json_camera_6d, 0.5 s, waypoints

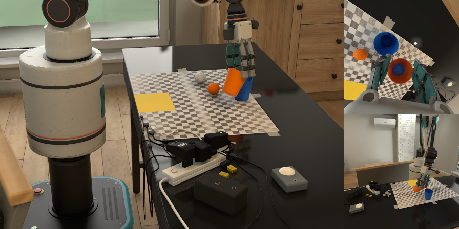R 223 -141 1773, 10 98 19, 47 13 -87, 65. Camera 1445, 0 -91 -41
{"arm": {"position": [0.223, -0.141, 1.773], "rotation": [0.877, -0.177, 0.447, 0.471, 0.126, -0.873], "gripper": 0.065}}

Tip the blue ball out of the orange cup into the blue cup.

{"arm": {"position": [0.225, -0.149, 1.786], "rotation": [0.733, 0.068, 0.677, 0.674, 0.064, -0.736], "gripper": 0.054}}
